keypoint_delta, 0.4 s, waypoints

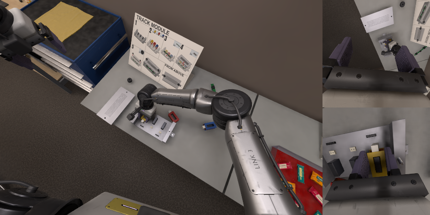R -91 660 200, -19 92 -33, -86 1 51, 35. L -344 287 280, 4 99 15, 86 -11 50, 94. Base. Head 14 69. Camera 712, 0 93 36, 100 0 0

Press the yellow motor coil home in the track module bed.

R500511500492500505507499496 B500500500
